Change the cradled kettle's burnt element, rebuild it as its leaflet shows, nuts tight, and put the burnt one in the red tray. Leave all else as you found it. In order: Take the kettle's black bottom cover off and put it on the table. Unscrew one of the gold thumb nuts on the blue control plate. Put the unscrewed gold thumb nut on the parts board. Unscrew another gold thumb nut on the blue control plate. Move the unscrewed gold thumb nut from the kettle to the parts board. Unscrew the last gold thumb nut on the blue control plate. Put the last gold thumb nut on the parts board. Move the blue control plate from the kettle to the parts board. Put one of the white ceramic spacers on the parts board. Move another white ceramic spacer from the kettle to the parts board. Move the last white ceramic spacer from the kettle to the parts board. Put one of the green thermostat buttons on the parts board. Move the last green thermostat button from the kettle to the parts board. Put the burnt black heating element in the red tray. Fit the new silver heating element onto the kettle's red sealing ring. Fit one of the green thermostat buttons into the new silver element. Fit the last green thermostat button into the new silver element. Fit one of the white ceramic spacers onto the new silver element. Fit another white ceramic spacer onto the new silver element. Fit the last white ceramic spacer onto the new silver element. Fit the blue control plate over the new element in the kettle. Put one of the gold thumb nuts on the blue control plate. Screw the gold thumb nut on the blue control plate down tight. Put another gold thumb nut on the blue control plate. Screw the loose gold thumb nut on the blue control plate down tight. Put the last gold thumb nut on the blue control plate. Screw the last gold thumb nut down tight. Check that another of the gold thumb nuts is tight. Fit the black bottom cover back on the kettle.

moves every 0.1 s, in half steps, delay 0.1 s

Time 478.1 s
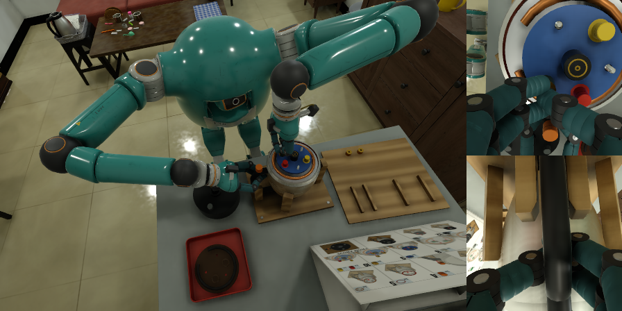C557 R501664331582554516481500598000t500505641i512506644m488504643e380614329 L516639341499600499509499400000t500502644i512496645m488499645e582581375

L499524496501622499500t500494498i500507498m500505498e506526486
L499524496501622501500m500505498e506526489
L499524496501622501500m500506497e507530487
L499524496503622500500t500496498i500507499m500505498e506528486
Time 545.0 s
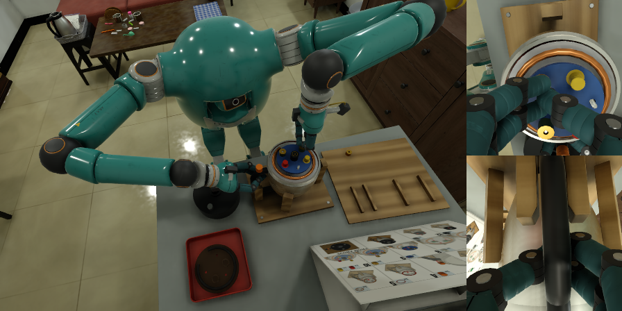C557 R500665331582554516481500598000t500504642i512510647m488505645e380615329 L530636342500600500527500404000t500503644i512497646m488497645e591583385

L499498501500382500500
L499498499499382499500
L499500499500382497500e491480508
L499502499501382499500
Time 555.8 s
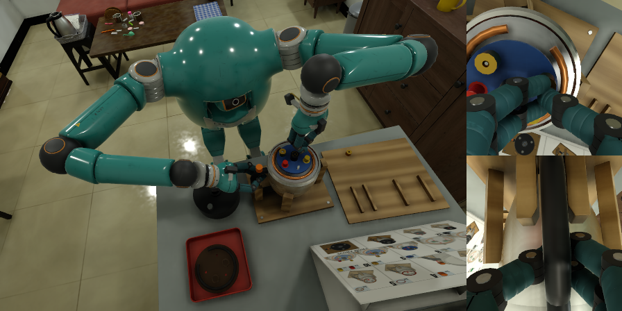C557 R500665331582554516481500598000t500504643i512510647m488505645e379615329 L530637342500600500586500551000t500503644i512497646m488496646e593601376

Li500503499m500503499
Ri500495498 Lt500496498i500504498m500504498
Rt500508495
Lt500496498
Lt500495498i500505498m500505498
L499498499500470500500t500494497
L499496499500422500500
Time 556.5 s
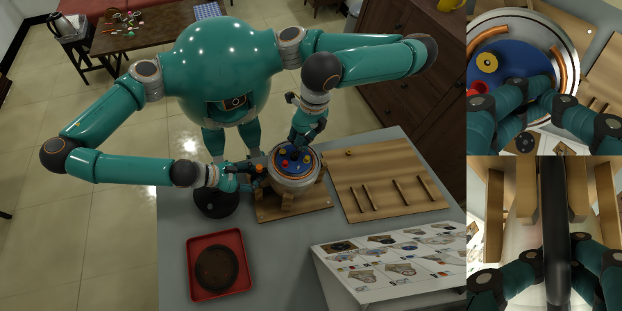C557 R500665331582554516481500598000t500504643i512510647m488505645e380615329 L530637342500600500586500551000t500503644i512497646m488497646e593601376

L500496500501392499500t500495498i500504498m500504498
L500498500501382499500e501476513
Rm500490495 L499500501499382499500
L499500501499382499500t500496498
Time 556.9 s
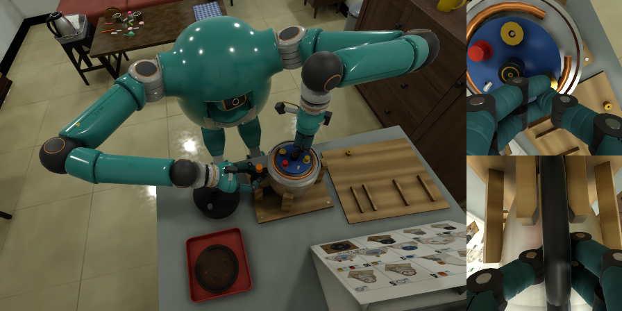C557 R500665331582554516481500598000t500504643i512510647m488505645e380615329 L530636342500600501532499595000t500503644i512497646m488497646e593598377

L500500500500382500500
L499500499500380500500e498482510
L497500500499382499500
L499500501499382499500
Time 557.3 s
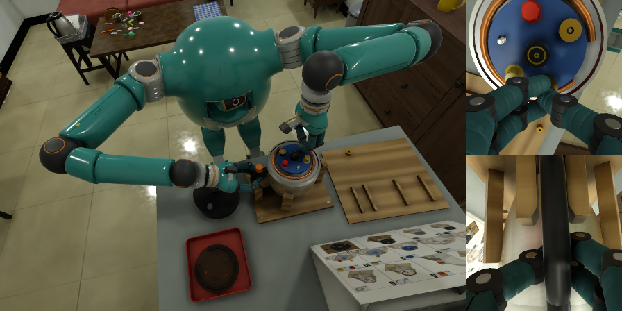C557 R500665331582554516481500598000t500504643i512510647m488505645e379615329 L530636342500600500437500578000t500503644i512497646m488497646e593593380

L500500500500382500500e498482510
L500500500501382499500
L497498500499382499500
L497500500499380499500e497484508
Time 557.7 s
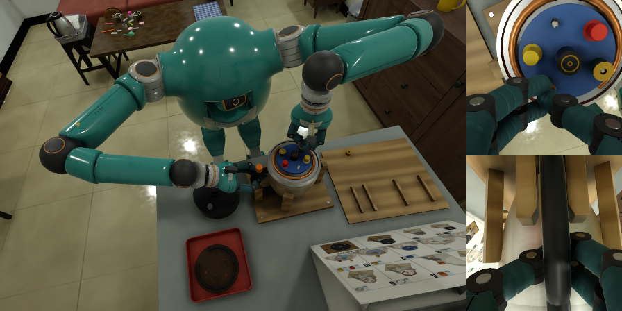C557 R500665331582554516481500598000t500504643i512510647m488505645e380615329 L530636342500600500400500501000t500503644i512497646m488497646e593590382

L499500499499380499500
L499500499500382500500
L500500500500382500500e497484508
L500500500501380499500
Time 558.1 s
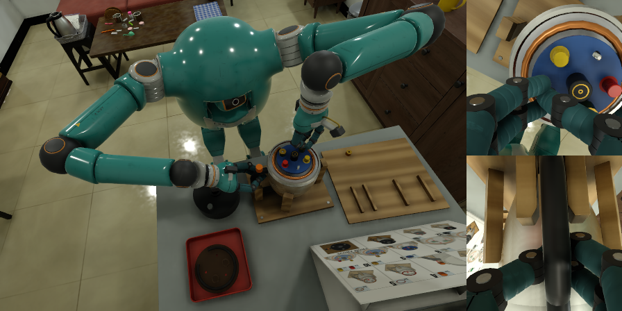C557 R500665331582554516481500598000t500504643i512510647m488505645e380615329 L530636342500600500436499423000t500503644i512497646m488497646e592587384

L499500501500382497500e494480508
L497500500499382499500
L497498500499382499500
L500500500500382500500e494484508
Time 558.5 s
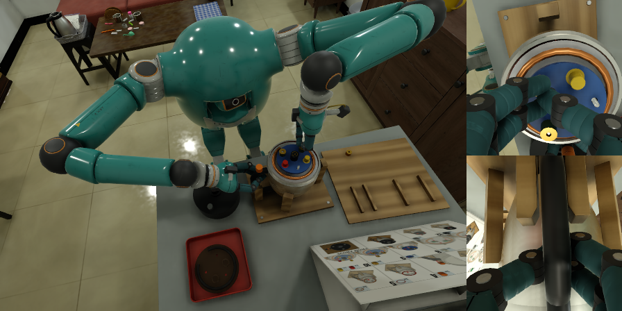C557 R500665331582554516481500598000t500504643i512510647m488505645e380615329 L530636342500600500509500400000t500503644i512497646m488497646e591584385

L500500500500380500500
L499500501500380500500
L499500499500382497500e493482507
L499500499500382497500
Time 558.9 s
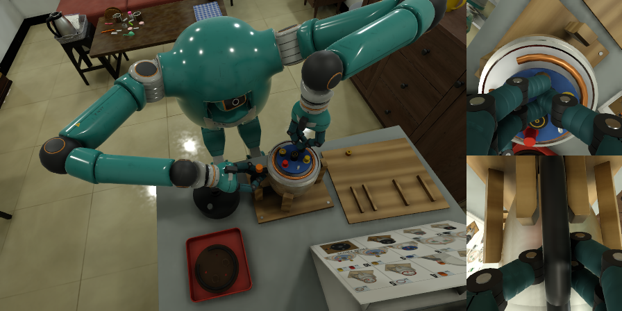C557 R500665331582554516481500598000t500504643i512510647m488505645e380615329 L530636342500600500583500445000t500503644i512497646m488497646e590581387

L497502500500390500500
L499508501500404500500
L500510500500416500500e493480510
L500514500500444500500e489474511
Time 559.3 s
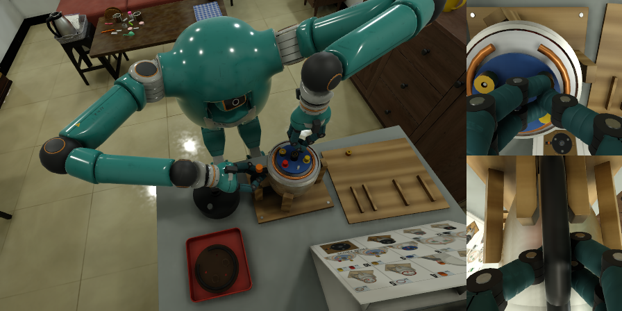C557 R500665331582554516481500598000t500504643i512510647m488505645e379615329 L530637342500600500598500522000t500503644i512497646m488497646e589578388

L497520500500480500500e491484506
L497522500500536500500t500495497i500505498e499504496
L499526501500588500500t500492496i500507497m500506497e506520489
Ri500496498 L500528500501614499500e510524487
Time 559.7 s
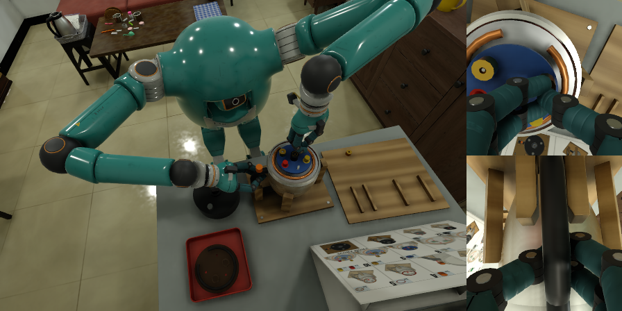C557 R500665331582554516481500598000t500504643i512510647m488505645e380615329 L530639342500600499594500535000t500503644i512498645m488497646e588574389

L501526501503620500500i500506498m500506497e509524486
L503526500503622500500e510524487
L503526500503622500500e510524487
L504526499501620499500e507524487
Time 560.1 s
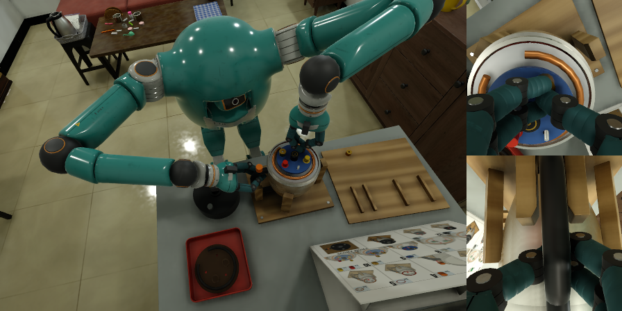C557 R500665331582554516481500598000t500504643i512510647m488505645e380615329 L530639342500600499588500452000t500502643i512498644m488497645e589578388

L504526499501622499500e510524490
L506526497503622500500e511528489
L507526496503622500500e510526490
L507524496500620500500t500494498e510524493
